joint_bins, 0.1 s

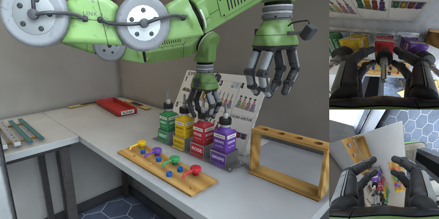R joints 20 -16 89 44 110 159 -84, 472 -339 1100, 0 0 -100, -100 10 0, 32, tips 18 -24 146, 18 24 146, -18 24 146, -18 -24 147. L joints -25 17 41 40 138 121 -97, 550 -21 953, -1 1 -100, 17 -99 -1, 37, tips 19 27 146, 18 -26 146, -18 -27 146, -18 26 146. Torso joints 836. Base. Camera -41 -700 1220, 51 82 -27, 84 -54 -3

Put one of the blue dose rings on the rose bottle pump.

128 128 128 128 128 128 128 65 128 128 128 128 128 128 128 128 128 128 128 128 128 126 135 128 123 137 123 61 128 125 127 128 133 126 128 133 126 128 123 126 128 128 128 128
